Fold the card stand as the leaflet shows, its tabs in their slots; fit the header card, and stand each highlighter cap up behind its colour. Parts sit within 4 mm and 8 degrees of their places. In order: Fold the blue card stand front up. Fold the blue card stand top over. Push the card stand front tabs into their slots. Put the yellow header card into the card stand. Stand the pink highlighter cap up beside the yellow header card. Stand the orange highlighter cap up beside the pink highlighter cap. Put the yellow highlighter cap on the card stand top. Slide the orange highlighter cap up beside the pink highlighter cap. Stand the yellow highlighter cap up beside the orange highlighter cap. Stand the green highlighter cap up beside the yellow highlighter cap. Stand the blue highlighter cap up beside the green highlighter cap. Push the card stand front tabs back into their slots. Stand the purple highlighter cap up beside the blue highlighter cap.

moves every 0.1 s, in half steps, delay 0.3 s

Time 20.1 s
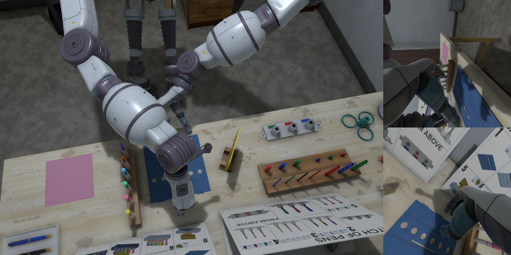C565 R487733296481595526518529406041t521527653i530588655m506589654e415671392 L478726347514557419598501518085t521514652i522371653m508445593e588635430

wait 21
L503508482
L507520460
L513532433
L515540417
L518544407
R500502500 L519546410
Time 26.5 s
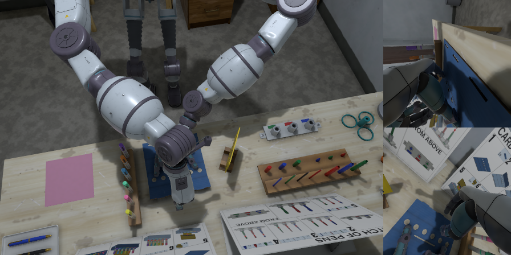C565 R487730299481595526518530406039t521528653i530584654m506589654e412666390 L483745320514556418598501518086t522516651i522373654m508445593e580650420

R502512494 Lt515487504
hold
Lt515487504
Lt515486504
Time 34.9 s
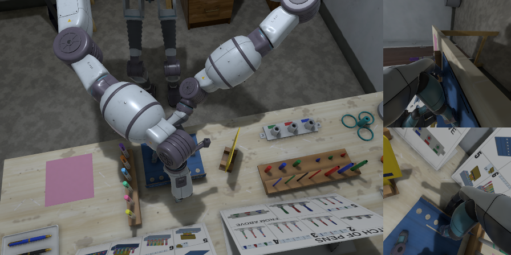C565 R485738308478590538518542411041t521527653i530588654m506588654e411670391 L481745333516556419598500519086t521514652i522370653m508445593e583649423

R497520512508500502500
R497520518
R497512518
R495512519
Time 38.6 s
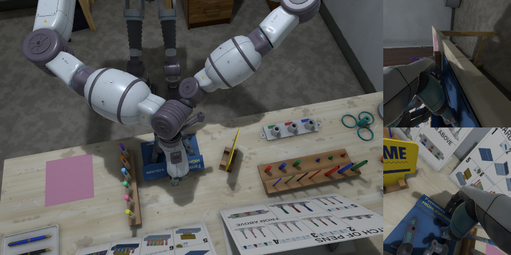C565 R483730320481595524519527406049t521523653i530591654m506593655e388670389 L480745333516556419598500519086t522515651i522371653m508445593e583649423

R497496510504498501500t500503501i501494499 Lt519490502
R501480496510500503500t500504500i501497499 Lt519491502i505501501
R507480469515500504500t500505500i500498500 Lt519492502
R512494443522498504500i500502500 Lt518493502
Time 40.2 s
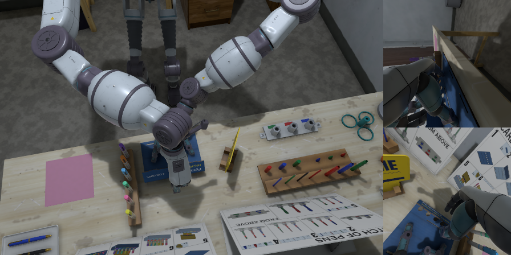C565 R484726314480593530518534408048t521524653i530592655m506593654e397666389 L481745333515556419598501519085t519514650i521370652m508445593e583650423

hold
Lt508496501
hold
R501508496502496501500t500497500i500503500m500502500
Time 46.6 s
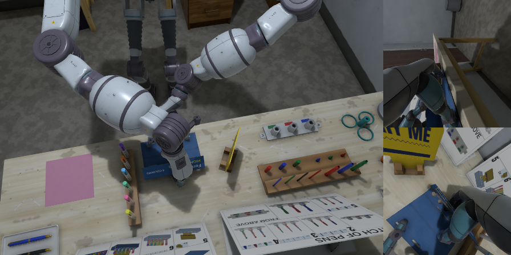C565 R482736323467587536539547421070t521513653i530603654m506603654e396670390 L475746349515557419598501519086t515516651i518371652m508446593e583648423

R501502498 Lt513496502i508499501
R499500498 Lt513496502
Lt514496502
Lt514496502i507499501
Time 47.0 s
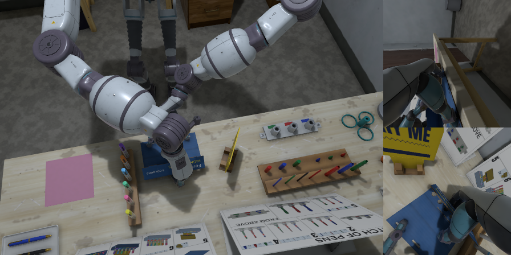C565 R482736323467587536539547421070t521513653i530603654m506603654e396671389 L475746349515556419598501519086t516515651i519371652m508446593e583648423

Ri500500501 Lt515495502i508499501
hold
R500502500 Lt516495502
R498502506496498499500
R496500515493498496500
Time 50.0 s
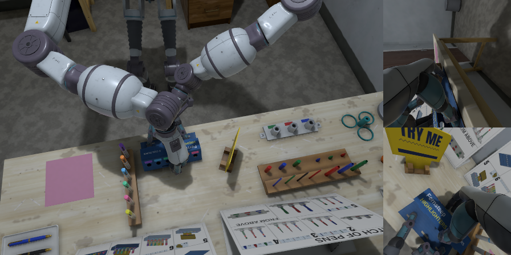C565 R479734332472593525542535416070t521513653i530602655m506603654e380671390 L475745349515556418598501518086t521515651i522371653m508446593e583647423

Li506514504
Lt517488503i506515504
Ri500494500 Li506516504
Lt517486504
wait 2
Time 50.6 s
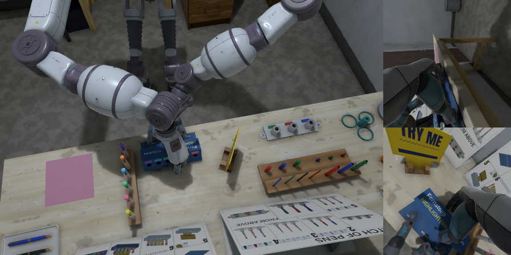C565 R479734332472593525542535416070t521513653i530602655m506603654e380671390 L475745349514556418598501518086t522516651i522373653m508446593e583647423

Ri500494499 Lt518485504
R499502502500498500500
R498492506496498499500
R494484513491498495500i500495500 Lt518485504
R494480521488500492500
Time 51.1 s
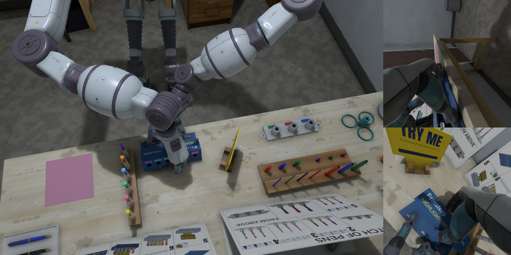C565 R479734332472593525542535416070t521513653i530603655m506603654e380671390 L475745349514556418598501518085t521515651i522373653m508446593e583647423

R492482529486500492500i501495500 Lt517485504
R493482531486500492500
R491486531487500494500
R492492527489500495500i500495500e465496507
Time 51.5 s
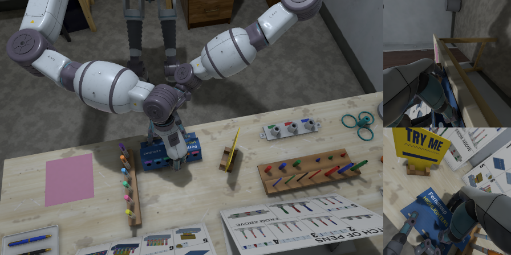C565 R479731334475595519543528414071t521513653i529604654m506603654e375671391 L475745349514556418598501518084t522515652i522374654m508446593e583647423

R497496512 Lt517484504
R504500485504498501500
R510504459511498505500
R513510448513500506500
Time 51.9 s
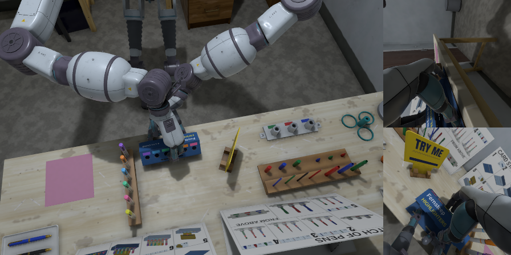C565 R477727340480598509544517412070t521513653i530603654m506603654e366671392 L475745349514556418598501518084t521515652i522374654m508446593e583647423

R512516449513500506500i499498500
R511518455511500505500
R508516465i499500500 Lt517484504
R506510479i500501500
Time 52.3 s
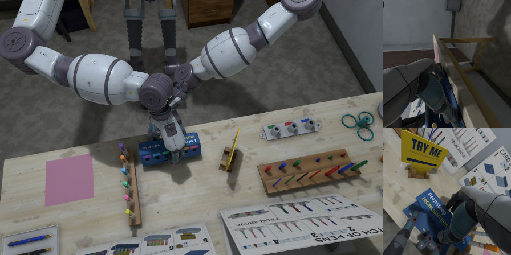C565 R479727335478597513544522413069t521513653i530600654m506603654e371670391 L475745349515556418598501518084t522514652i522374654m508446593e583647423

R501506490500500500500i500502500
Ri501503500
hold
hold
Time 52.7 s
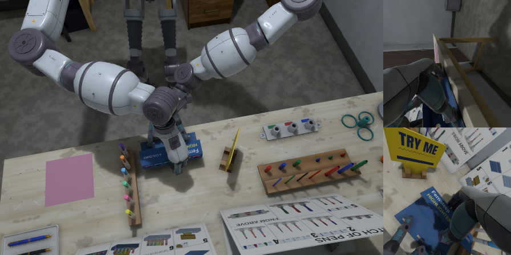C565 R480729329475595518544527414069t521513653i529600654m506603654e378670390 L475745349515556418598501518083t522514652i522374654m508446593e583647423

hold
hold
R502506494
hold
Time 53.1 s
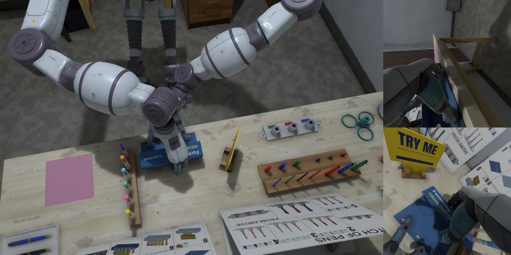C565 R480729329475595518544527414070t521513653i530603654m506603654e378670390 L475745349515556418598501518083t522514652i522374654m508446593e583647423

hold
Lt517483504
hold
hold
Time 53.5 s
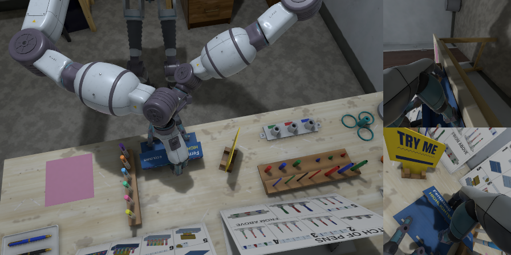C565 R480730329475595518544527414070t521513653i530603654m506603654e378670390 L475745349515556418598501518083t521514652i522374654m508446593e583647423

hold
hold
Lt516483504
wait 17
R500508500 L502512499
R499510502498500499500 L502498499
R499510502 L502486499
R498504499 L500480500t513489502i503509502
L498482499t509494501i500501500
L497486503t503500500i495487497
L496492522t495506499i495484496
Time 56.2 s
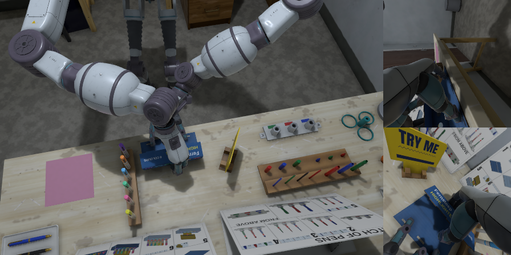C565 R480731329476595517544526414070t521513653i530603654m506603654e377671390 L476743349515557419598500518070t528506654i527385656m508446593e583644424

L493498540500498500500t488511498i496487497
L492512543t487511497
L492524535500498500500
L495532519t496504499
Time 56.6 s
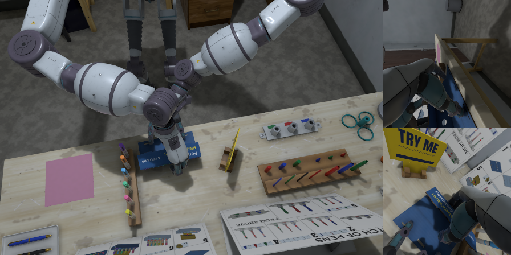C565 R480731329476595517544526414070t521513653i530603654m506603654e377671391 L475740350515557419598501518070t535502655i523376654m508446593e584642424

L498530506
L500522500
hold
hold
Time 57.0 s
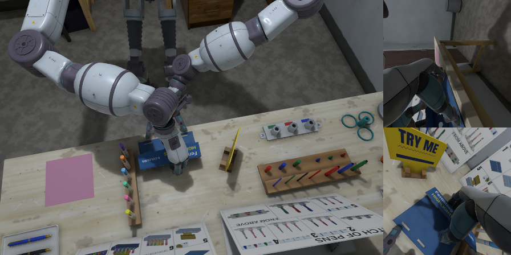C565 R480731329476595517544526414070t521513653i530603654m506603654e377671391 L474743357516557420598501520084t522513652i522371653m508446593e584646424

hold
Lt503500500
hold
hold
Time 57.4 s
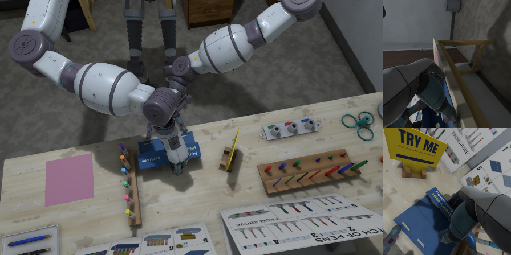C565 R480731329476595517544526414070t521513653i530603654m506603654e377671391 L474745357516557420598500520085t520514652i521371653m508446593e584648424

R499498502 Li501499500
Lt504499501
hold
hold
R500502500 Lt505499500i502500500
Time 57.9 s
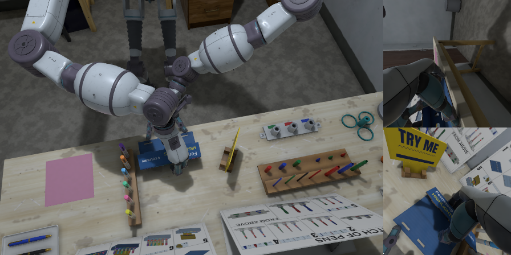C565 R480731329476595517544526414070t521513653i530603654m506603654e377671391 L474746357516557420598500520085t520514651i521371653m508446593e584648424

hold
R498502501e494494500 Lt505499500
R491502504 Lt507499500
R485498508498498499500 Lt507499501
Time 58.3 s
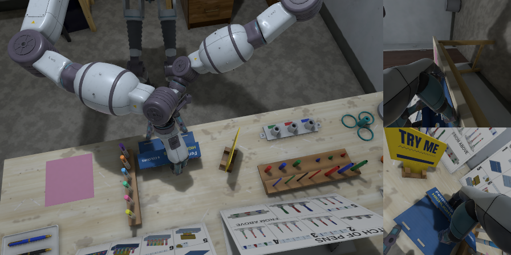C565 R480731329476596517544526414070t521513653i530603654m506603654e377671391 L474745357516557420598500520085t520514652i521370653m508446593e584647424

R487492517499498498500 Lt507499501
R491486523499500498500i499500500 Lt507499501
R495486526499500498500
R495488526496500499500 Li501501500
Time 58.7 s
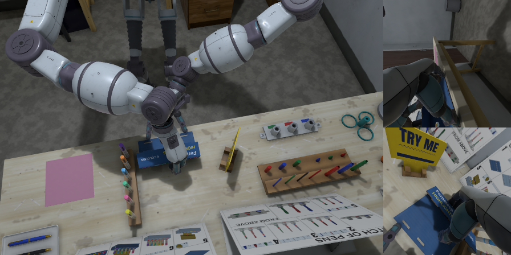C565 R479731330476596516544526414070t521513653i530603654m506603654e375670391 L474745357516557419598500520086t521514651i522370652m508446593e584647424

R492488529494500498500 Lt506498501i501503501
R491490533494500498500i501497500 Li501504501
R490494535497500497500e474498505 Li501506502
R492500535497500497500i501495500e476498506 Li501507502
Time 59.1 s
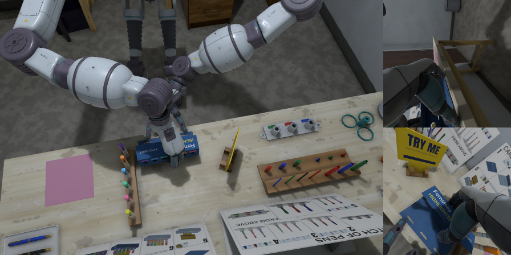C565 R477728335477596514545523414072t521513653i529605654m506603654e370670391 L474745357516557419598500520086t522514651i522370652m508446593e584647424

R490502535497500497500 Li502509503
R492504535496500499500i500494500 Li502509503
R492508535496500499500i500493501 Li502509502
R493510531496500499500i500492501 Lt505497501
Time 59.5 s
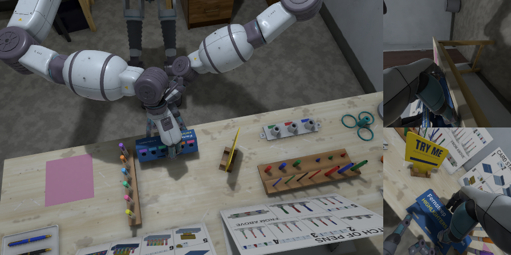C565 R476726341480597509545518412072t521513653i530606654m506603654e364670393 L474745357516557419598500519085t522515651i522373653m508446593e583647424

R492512527499498498500i501492500
R495510517500498500500 Li502508503
Li501510503
R499506502i500496500 Lt504497501i501507502
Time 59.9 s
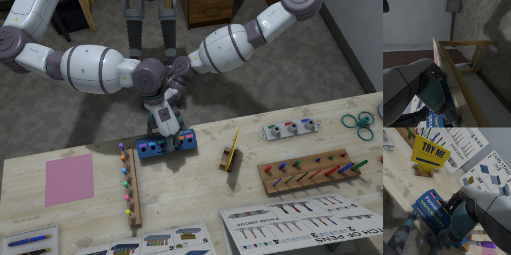C565 R474726347482598505545513412071t521513653i530605655m506603654e359671394 L473745358515557419598500519082t522515652i522378654m508446593e584647424

R500506500502500501500 Li501504500
Lt504496500i501502500
Ri500498500 Li502501500
Li502503501
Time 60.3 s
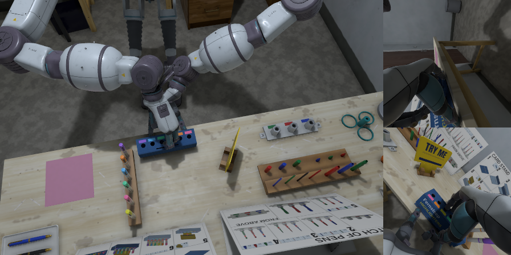C565 R474727350482598504546512412069t521513653i530601655m506603654e358672395 L473745358515557419598501519080t522514652i522381656m508446593e584647424

Ri500499500 Lt506496501
Lt505496501
Ri499500500 Lt504496501i502503501
Ri499500500
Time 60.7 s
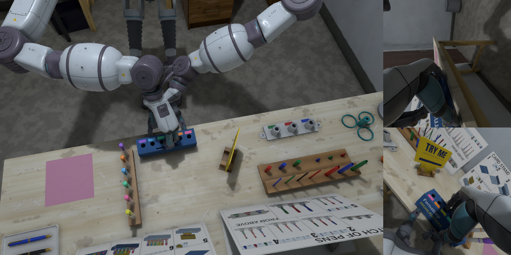C565 R474727350483598504546511412069t521513653i530601655m506603654e358672395 L474745358516557419598500519079t522513651i522379655m508446593e584647424

Ri500500501 Lt504498500
Ri501500500
hold
Lt505498501
hold
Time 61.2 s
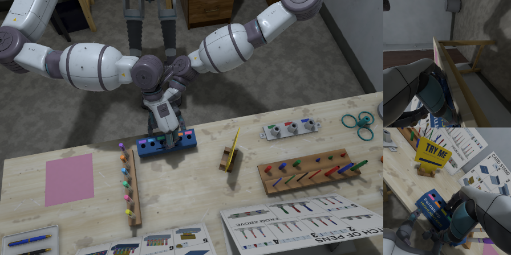C565 R474727350483598504546511412070t521513653i529603655m506603654e358672395 L474745358516557419598500519078t522511651i522379655m508446593e584647424

Lt504498500
Lt504498500
Li502502500
Lt506499500
Lt505499501
Lt504499501
Li502503501
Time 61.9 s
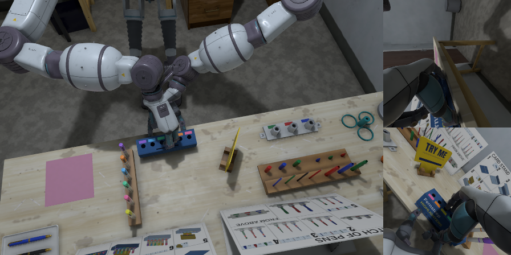C565 R474727350483598504546511412070t521513653i530603655m506603654e358672395 L474745358516557419598501519077t522510651i522379655m508446593e584647424

Li502504501
Li502505502
Lt504499500
Li502506502
